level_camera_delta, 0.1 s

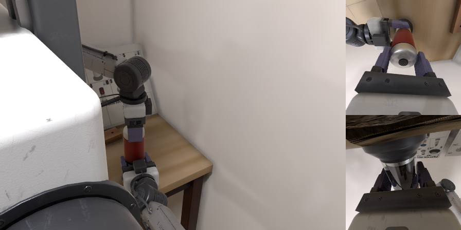R -85 615 673, -31 8 95, -95 0 -31, 59. L -84 497 672, 0 100 0, -20 0 98, 59. Base. Camera 692, 3 55 84, 100 -5 0

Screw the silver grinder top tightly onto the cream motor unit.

R499503499499500500490 L500500499500538500490 B500500500
